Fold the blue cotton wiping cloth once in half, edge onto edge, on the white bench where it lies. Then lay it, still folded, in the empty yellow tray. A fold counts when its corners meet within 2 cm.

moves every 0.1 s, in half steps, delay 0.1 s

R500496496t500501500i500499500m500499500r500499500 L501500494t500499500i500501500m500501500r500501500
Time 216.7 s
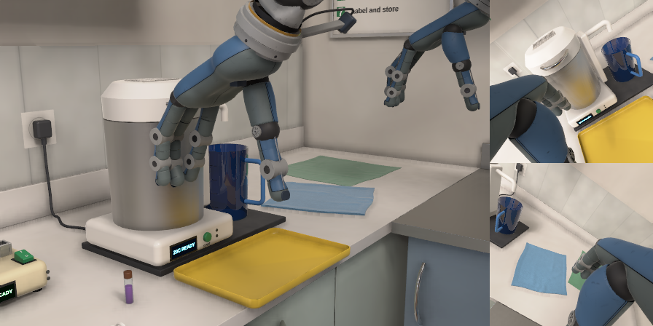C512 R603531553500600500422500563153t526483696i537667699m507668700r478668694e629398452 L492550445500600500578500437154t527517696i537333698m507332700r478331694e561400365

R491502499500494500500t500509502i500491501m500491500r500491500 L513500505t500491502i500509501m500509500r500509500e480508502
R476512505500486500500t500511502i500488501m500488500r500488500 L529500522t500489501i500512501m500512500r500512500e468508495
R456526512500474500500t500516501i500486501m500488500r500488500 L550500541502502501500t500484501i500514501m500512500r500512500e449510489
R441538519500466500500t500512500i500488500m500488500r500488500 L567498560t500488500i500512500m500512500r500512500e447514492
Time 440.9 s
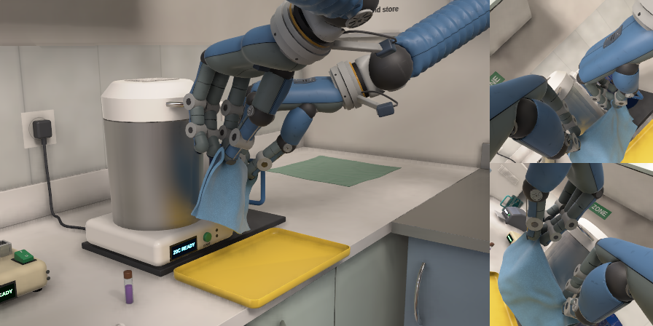C512 R498555495453587516412452498000t527562698i538586701m507582699r478580694e651467527 L491540459467593515557532425000t527436699i537412701m507417701r478419694e482466327

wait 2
L499498497
R499496497 L499498497
hold
L499498497
R501496498
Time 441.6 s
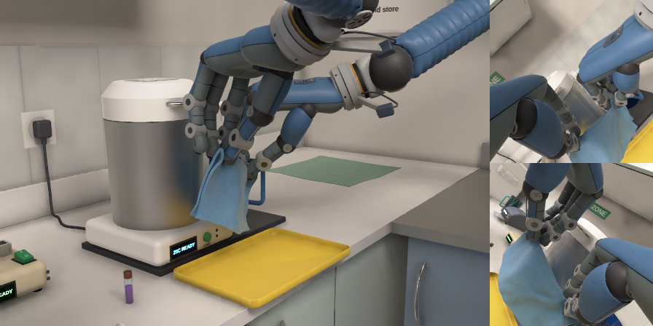C512 R498555495452586516412452498000t527562698i538586701m507582699r478580694e651468527 L491540459467593515557532425000t527436699i537412701m507417701r478419694e482466327

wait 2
R501496498
R501502498 L503500499
R501512498 L504508500
R502522497 L506514501
R501528498 L506516501e495524509
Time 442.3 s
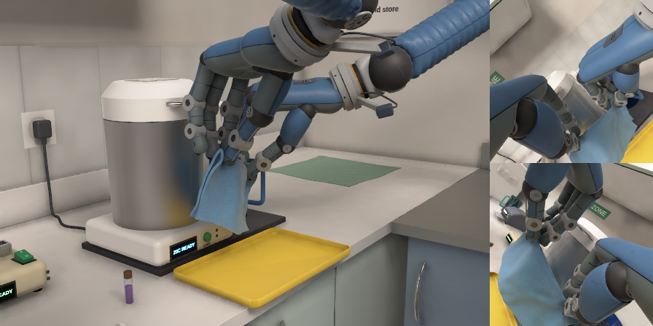C512 R498556495452586516412452498000t527562698i538586701m507582699r478580694e651468527 L491540459467593515557532425000t527436699i537412701m507417701r478419694e482466327

R501522498 L504512500e497522510
R501512498 L503506499
R502502497
L501496498501500498500
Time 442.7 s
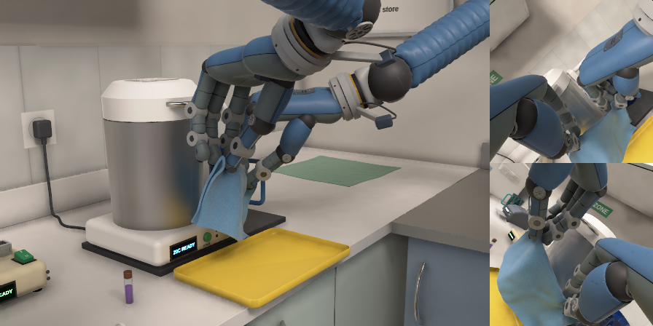C512 R498560496452586516412452498000t527562698i538586701m507582699r478580694e651471528 L491543460467593515557532425000t527436699i537412701m507417701r478419694e481469329

hold
hold
hold
hold
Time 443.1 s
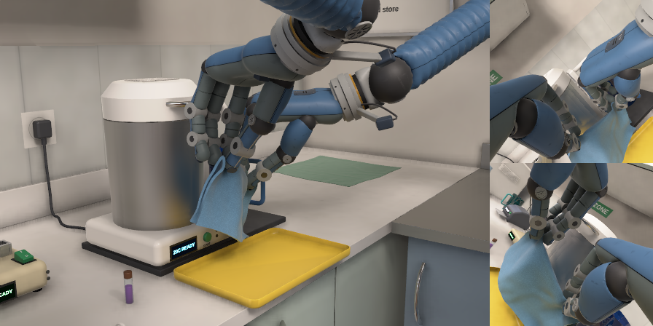C512 R498560495452586516412452498000t527562698i538586701m507582699r478580694e651472528 L491543460468593515558532425000t527436699i537412701m507417701r478419694e481469328

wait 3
R507496492500502500500 L501498494
R514496487 L501498491
R519496483500504500500 L500498488
R522498483498506499500 L498496487
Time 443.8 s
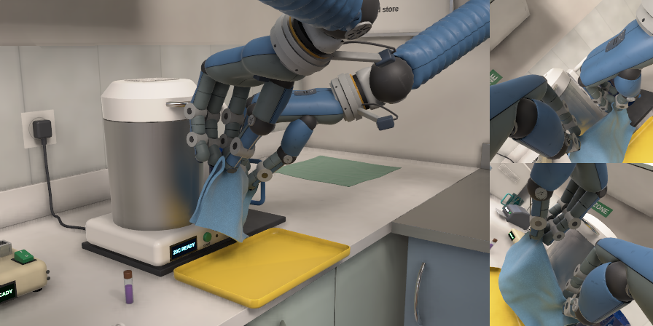C512 R499560495452586516412452499000t527562698i538586701m507582699r478580694e651472528 L491543460468593515558532425000t527436699i537412701m507417701r478419694e481469328

R522498483498506499500 L500498488
R522500483498506499500 L499500490
R521502484498506499500e497506501 L499502490
R520502482497506498500e495512501 L501504491
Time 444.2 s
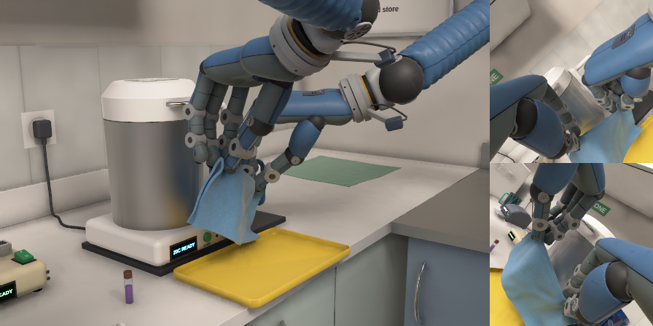C512 R502560492453586517412452502000t527562698i538586701m507582699r478580694e652472528 L491543458468593515558532425000t527436699i537412701m507417701r478419694e481469326

R519504483497508498500e493510500 L502506489
R520504482497508498500 L502506489
R522504483497508498500 L502506489
R518502485497506498500 L501506491
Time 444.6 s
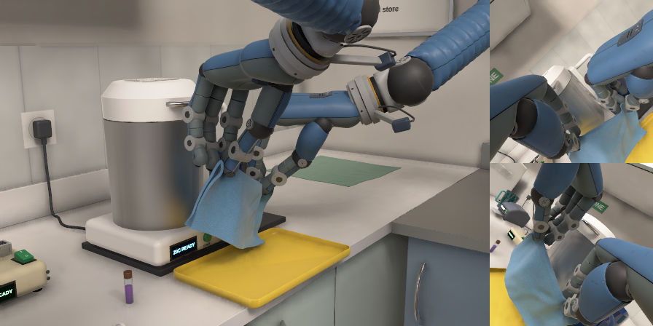C512 R506561489454587518412453508000t527562698i538586701m507582699r478580694e652473528 L491545457468593515558532425000t527436699i537412701m507417701r478419694e480470325

R513500489498504499500
hold
hold
hold
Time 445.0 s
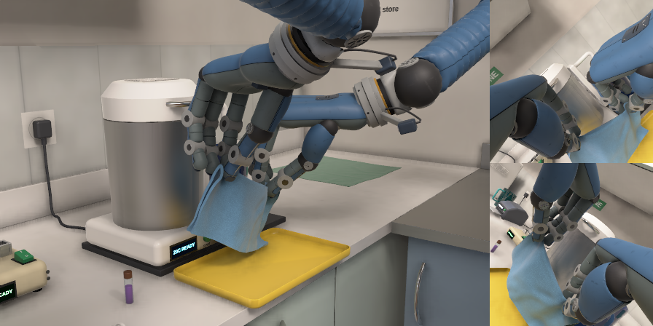C512 R508562488455588518412453511000t527562698i538586701m507582699r478580694e652473528 L491546456468593515558532425000t527436699i537412701m507417701r478419694e480470325

hold
R502496497
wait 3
R499484497497502501500 L501480498501500503500
R498472499 L500466500503502506500
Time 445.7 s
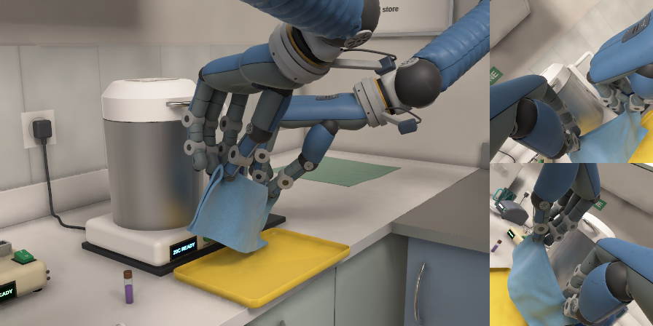C512 R508562488455588518412453511000t527562698i538586701m507582699r478580694e652473528 L491546456468593515558532425000t527436699i537412701m507417701r478419694e480470325

R492460502496502502500 L498450503506502510500
R487458506496504502500 L494446506506502513500
R474464513495504504500e489494496 L488452512508502514500
R463472520495504504500e481504496 L484464519510502515500
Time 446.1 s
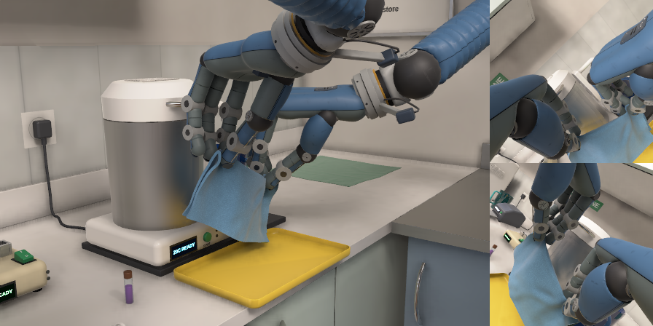C512 R506556489455588516413452513000t527562698i538586701m507582699r478580694e652469528 L490538457463591518555538425000t527436699i538412701m507417701r478419694e481466324

R457486526495504504500 L481476521510502515500
R454494527495504504500 L480482523510502515500
R458498524 L482486519508502514500
R465498521498502503500 L485490517507502511500e497518510
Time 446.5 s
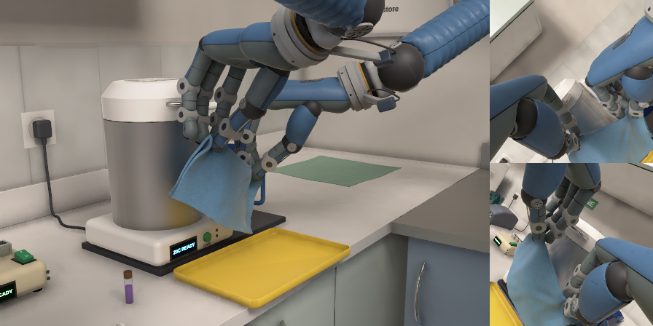C512 R500554492454588515414452516000t526562698i538586701m507582699r478580694e650470527 L486534461456587523551545427000t527436699i538412701m506417701r478419694e481466325

R479496513 Le498518511
L498496503502500504500
R498496499
hold
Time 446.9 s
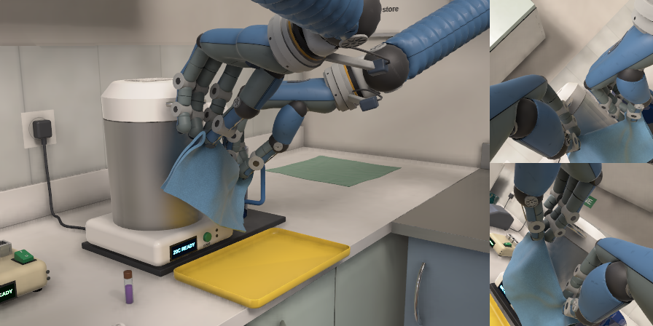C512 R495555495453587514414452518000t526562698i538586701m507582699r478580694e647470526 L484533464452584525548549428000t527436699i538412701m507417701r478419694e481468327

hold
hold
hold
hold
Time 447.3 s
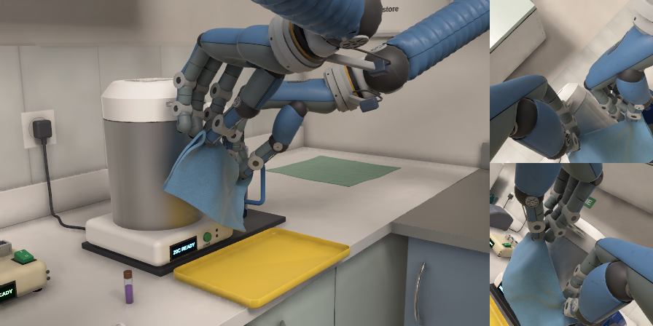C512 R495555495453587514415451518000t526562698i538586701m507582699r478580694e647471527 L484533464452584525548550428000t527436699i538412701m507417701r478419694e481468327

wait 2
R496498500500498500500 L499496497
R490498501502496501500 L498498499
R489504503503494499500 L496504500
R492512502 L497512501
R497518501 L500518500
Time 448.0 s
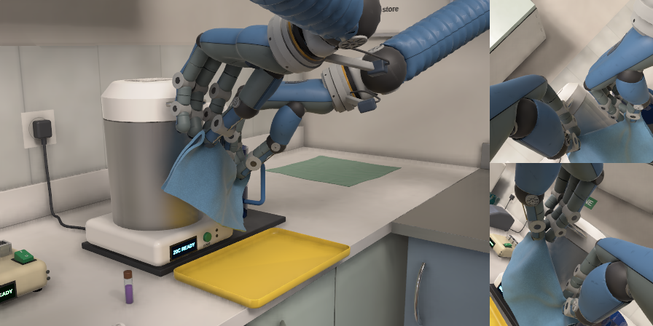C512 R494555496453587514414451516000t526562698i538586701m507582699r478580694e647471526 L484534464452584525548550428000t527436699i538412701m507417701r478419694e481468327

R500518500 L501520498
R501512498
hold
hold
